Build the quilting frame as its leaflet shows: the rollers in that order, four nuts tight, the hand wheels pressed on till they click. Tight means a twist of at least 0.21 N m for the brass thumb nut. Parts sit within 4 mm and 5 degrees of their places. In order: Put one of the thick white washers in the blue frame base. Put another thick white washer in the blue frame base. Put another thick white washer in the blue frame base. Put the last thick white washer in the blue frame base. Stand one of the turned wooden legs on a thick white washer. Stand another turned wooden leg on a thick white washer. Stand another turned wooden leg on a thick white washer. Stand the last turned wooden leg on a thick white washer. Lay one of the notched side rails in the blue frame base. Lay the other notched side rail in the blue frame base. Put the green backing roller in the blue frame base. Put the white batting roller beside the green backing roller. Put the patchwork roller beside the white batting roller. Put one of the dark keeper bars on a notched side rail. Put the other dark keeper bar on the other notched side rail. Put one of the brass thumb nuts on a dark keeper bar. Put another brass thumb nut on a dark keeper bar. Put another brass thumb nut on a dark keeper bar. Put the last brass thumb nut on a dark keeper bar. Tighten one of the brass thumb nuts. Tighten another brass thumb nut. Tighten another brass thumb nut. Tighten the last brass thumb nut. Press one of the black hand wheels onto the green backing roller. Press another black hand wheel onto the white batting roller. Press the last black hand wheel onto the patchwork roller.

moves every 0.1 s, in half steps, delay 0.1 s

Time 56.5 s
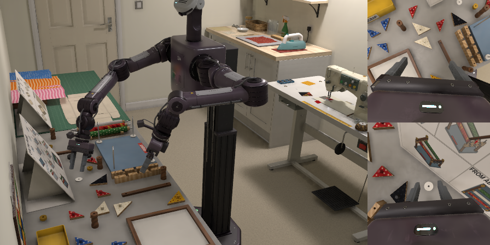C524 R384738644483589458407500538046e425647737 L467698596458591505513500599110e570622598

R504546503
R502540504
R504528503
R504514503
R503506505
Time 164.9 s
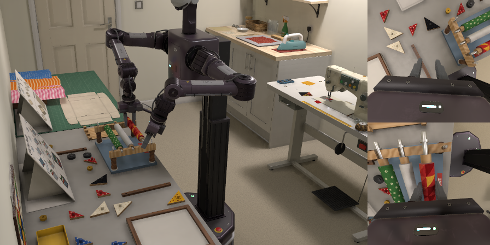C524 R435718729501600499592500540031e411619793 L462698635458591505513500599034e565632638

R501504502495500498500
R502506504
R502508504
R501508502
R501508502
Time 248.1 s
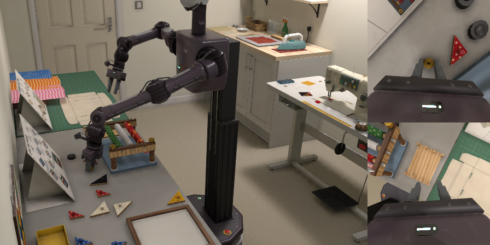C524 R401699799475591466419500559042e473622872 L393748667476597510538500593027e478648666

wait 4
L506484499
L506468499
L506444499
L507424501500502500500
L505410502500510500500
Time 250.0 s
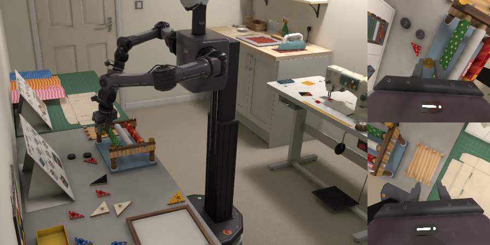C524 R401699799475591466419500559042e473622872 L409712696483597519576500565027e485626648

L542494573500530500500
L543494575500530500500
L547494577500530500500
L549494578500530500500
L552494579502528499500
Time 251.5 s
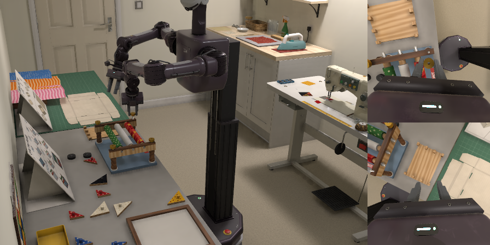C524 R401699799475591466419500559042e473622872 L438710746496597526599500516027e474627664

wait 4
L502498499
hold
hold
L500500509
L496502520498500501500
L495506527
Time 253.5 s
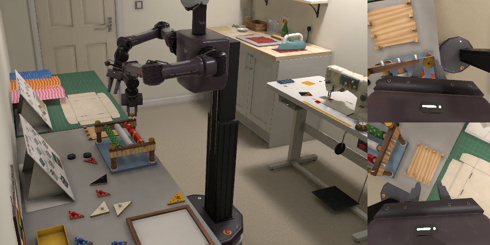C524 R401699799475591466419500559042e473622872 L436713752495597525599501516027e472629670

hold
L502502499
L502496499
L500494500
L501496502
L502500499
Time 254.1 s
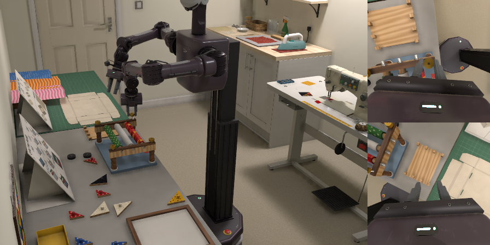C524 R401699799475591466419500559042e473622872 L435713752496597525599500516027e472629671

L500500496
L502500495
L506500495
hold
L508500498
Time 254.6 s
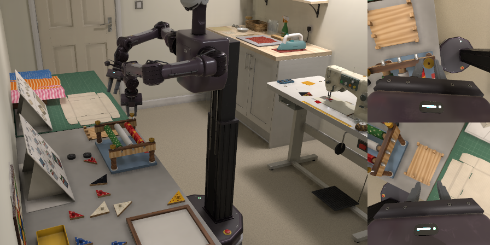C524 R401699799475591466419500559042e473622872 L435713752495597525599501516027e472629670

L509500500
L508500503
L504500505
L501500506
L499500503
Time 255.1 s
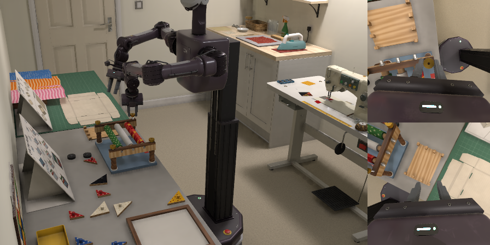C524 R401699799475591466419500559042e473622872 L436714752496597525599500516027e472629671

L498498501
L497500499
L498500496
L500502496
L503502496
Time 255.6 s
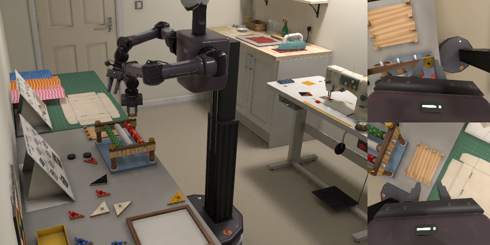C524 R401699799475591466419500559042e473622872 L436714752496597525599500516027e472629671

L503502496
L501502497
hold
L502500499
hold
hold
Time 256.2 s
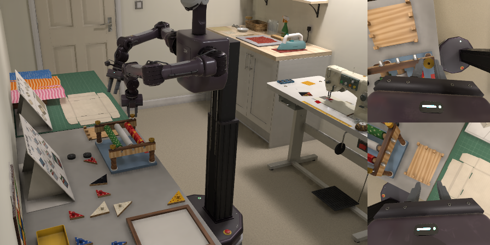C524 R401699799475591466419500559042e473622872 L436715752496597525599500516027e472630671

L501504497
L503508496500500500515
hold
L501502497
hold
hold
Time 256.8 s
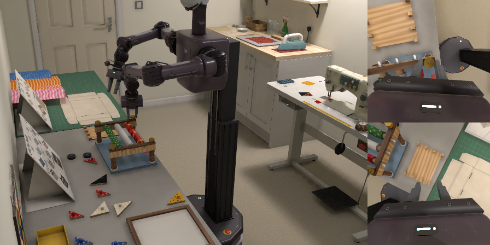C524 R401699799475591466419500559042e473622872 L436716752496597525599500516042e472630671

hold
hold
hold
hold
L504484498
L505470491500496500500
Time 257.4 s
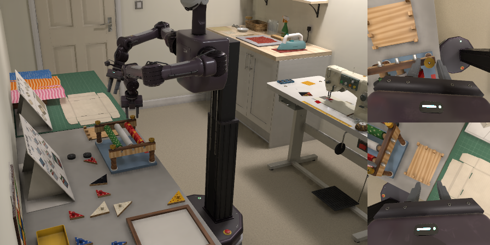C524 R401699799475591466419500559042e473622872 L436715752496597525599500516042e472630670

L501468470498476501500
R503498496 L496474451497456499500
R502498486502496499500 L492484439497440499500
R500502469504492498500 L491494436497430499500
R497506444507482496500 L491498440496426497500
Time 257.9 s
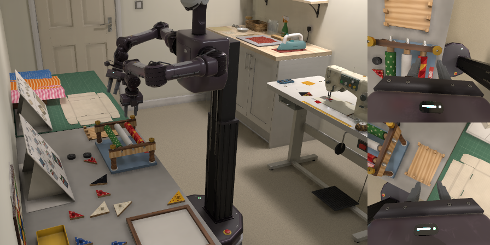C524 R401699795477591466418500557042e469623870 L434709739486597519582500557042e476629661

R493510421511470495500 L491498446496424497500e507496488
R491512409514460493500e390532434 L491498451496424497500e505476496
R492512406517454494500e390542416 L492500453498424496500e495466503
R493510408520450495500e393532401 L495500453498424496500e495460504
R495508409522448496500e400504387 L498496454498424496500e495464509
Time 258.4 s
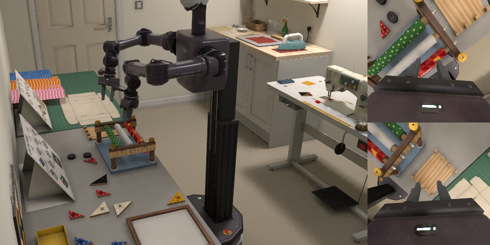C524 R398703771494596474402500521042e441631851 L431710725481598504522500598042e477622659

R495508409521448498500e411478379 L499496453500426496500e497466508
R493510408521448501500e426460372 L499496453500424496500e499464507
R488508408521450503500e442450364 L499496456500424496500e496474511
R486506409520454504500e459448357 L499496458503424496500e497472513
R488506412516460505500e477448362 L500496460503424496500e501462511
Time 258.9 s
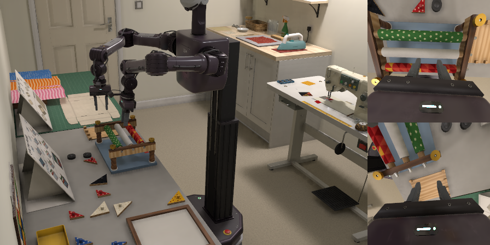C524 R394706746502600494404501472042e423620815 L430709712487599493451500587042e477613661

R490504420512470505500e493454377 L499496462503424496500e500478509
R493502441506482504500e501476411 L499496462503424496500e500488504
R497502462 L499498461504424498500e503496496
R500502482499498503500 L497498462502424499500e505492496
L498498463504424498500e504500494
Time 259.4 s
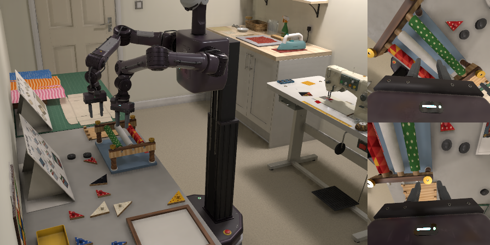C524 R392707731500600500410500457042e422614795 L429709701497599490405500531042e478608661

L496496464504424500500e505506488
L499498461504424500500e507502488
L499498458504424500500e508506485
L498496459504424503500
L498498459504426503500
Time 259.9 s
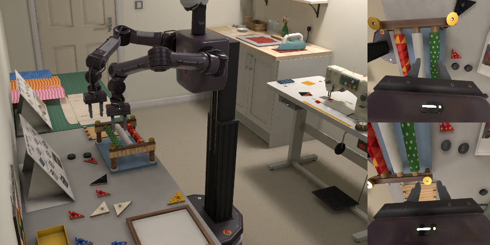C524 R392707731499600500410500457042e422614796 L427708690503600494409500458042e481610655

L497500457504426503500e511510481
L499500456504424503500e514500482
L496496455502424504500e516506479
L494498452502426504500e517516476
L494498447502428504500e517520476
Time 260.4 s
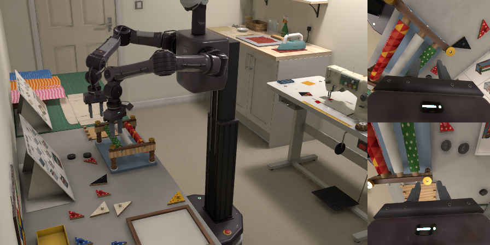C524 R392707731499600500410500457042e422614796 L425708678502600499460500408042e486612648

L494498443502430504500e516516479
L496498442500438504500
L495496453499462503500
L497498470500484500500
L499498485
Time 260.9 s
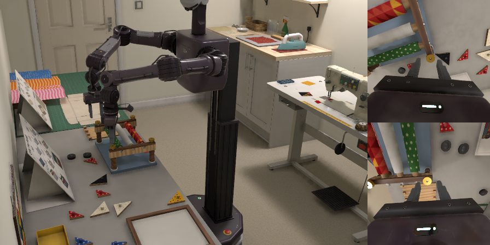C524 R392707731499600500410500457042e422614796 L423708664500600500505500400042e491615643

hold
hold
hold
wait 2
L503498505
R502500504
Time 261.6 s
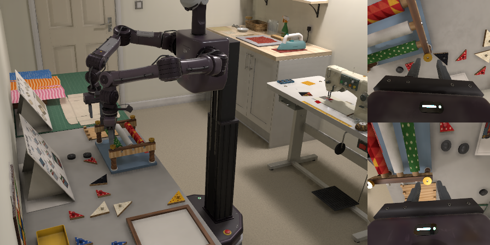C524 R392707731499600500410500457042e422614796 L423708664500600500505500400042e491615643

hold
R504498503
hold
R503500501 L503502501
R504512503 L501512502
R506526504 L501522502
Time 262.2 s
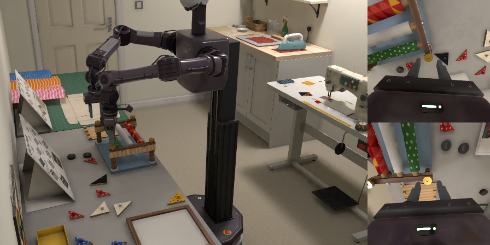C524 R392708732499600500410499457042e422615796 L423708664500600500505500400042e490616643

R506534504 L501528502
R505532502 L501530502
R504526500 L503526501
R504518500 L503518501499500503500
R503508501
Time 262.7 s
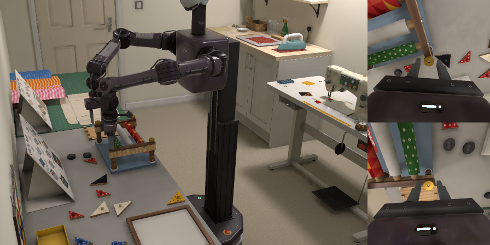C524 R393716732500600500410500457042e422619795 L423716664500600500505500400042e489620644

hold
L503498501
R504498503499500498460 L503498501500500500460
R503500501499500498460 L503500501500500500460
R501502502500500500460 L503500501500500500460
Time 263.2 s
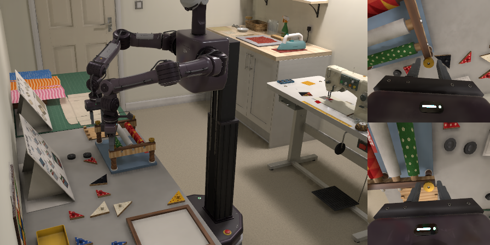C524 R393717732500600500410500457039e422619795 L423717664499600500505500400042e489620644

R503500501500500500461
L503498501500500500471
hold
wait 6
R501498502501536502500 L502498499500536500500
R501500502501574502500 L502498499500572500500e490484512
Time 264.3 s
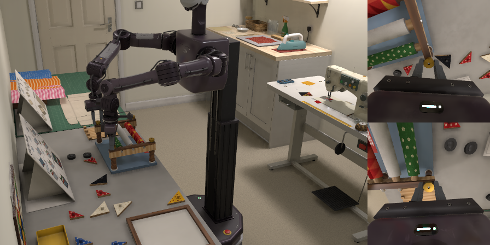C524 R393717732500600500408500461027e422620795 L423717664500600500501500400026e489619644

R503500501500596500500e498508496 L502498499500592500500
R504500503500606500500 L502498499498604501500
R504500503500610500500e501504493 L502500499498608501500e494490510
R504500503500612500500e501500493 L502500499498610501500e490480516
R505500502500612500500e500504491 L501500497498610501500e488482517
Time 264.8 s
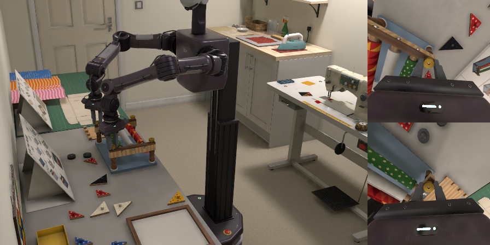C524 R392717732500600500416500554027e421622795 L423717664500600501420500440026e488613646

R505500502500610500500e500502491 L500500496498610501500e491502509
R507500501502610499500e500506491 L498500496498610501500e494508505
R506500499502612499500e501502488 L499500498499610503500e494504505
R506500499500612500500e500504491 L497500499499608503500e495504504
R508500498500610500500e500502491 L497500499501608502500e494506505
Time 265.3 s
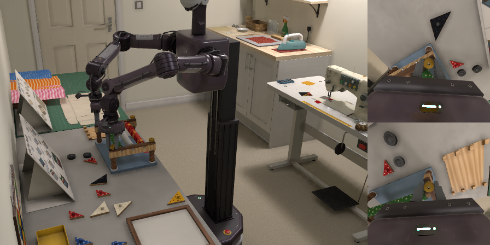C524 R392717732500600500508500600027e421622796 L423717664501600500408501540026e488612647

R508500498500610500500e502502490 L497500499501610502500e495502504
R507500496499610498500e500504491 L497500499499610503500e495504504
R507500496499612498500e500502491 L497500499499610503500e494506505
R507500496500612500500e501506493 L497500499501610502500e494502505
R506500495500610500500e500504491 L497500499501610502500e496506502
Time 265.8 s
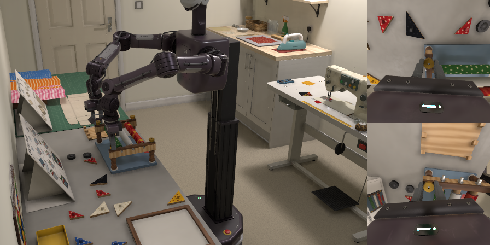C524 R393717733500600501592500539027e421622795 L423717664501600499489501599026e487612647

R505500496497610499500e501502493 L497500499501610502500e496508502
R505500496498610501500e501502493 L497500499501610502500e495504504
R504500494498612501500e500502491 L497500499501610502500e495504504
R504500494498610501500e501506493 L497500499500610500500e495504504
R502502495498606501500e500502491 L498500501500606500500e495504504
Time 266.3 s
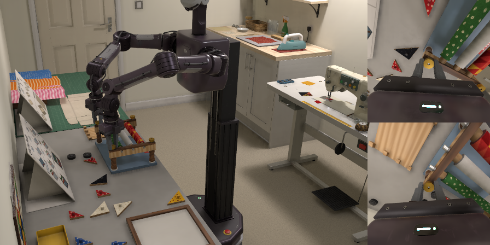C524 R393717733500600501578500438027e421622795 L423717664500600499581500559026e487612647

R502502495498588501500 L498500501500586500500
R500502496498564501500 L498500501500562500500
R500502496498532501500e501504493 L500500500500534500500e493500508
R500502496498510501500
hold
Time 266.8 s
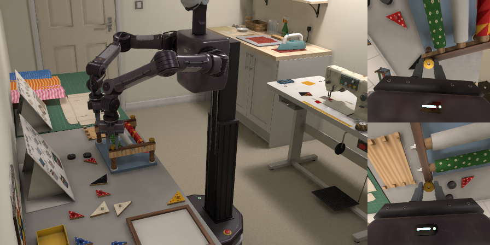C524 R393717733500600501529501404027e421622795 L423717664500600500600500503026e487611648

hold
R501502497498498501514 L500500500500500500516
hold
hold
hold
hold
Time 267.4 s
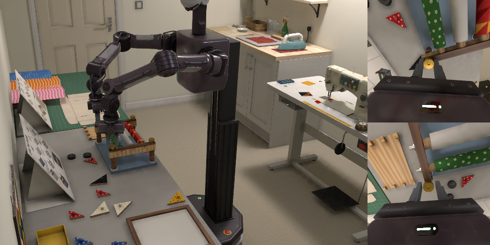C524 R393718732500600500528500404041e421623795 L423717664500600500600500503036e487611647

hold
R503496501500494500500 L504498503500494500500
R503496501500464500500 L504496503501464502500
R503496501500432500500 L503498501501432502500
R503498501500410500500 L504500500500410500500
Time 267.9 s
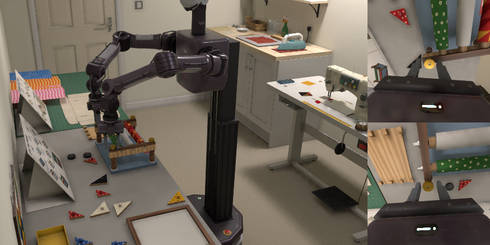C524 R393718732500600500554500416041e421621795 L423717664499600500595501530042e488613646

R503500501500398500500e503476483 L502500499500398500500
R501498502500394500500 L500500500500394500500
R501498502500392500500 L503498501500392500500
R504498503500390500500 L504498503500392500500e499522498
R504496503500392500500 L503498501500392500500
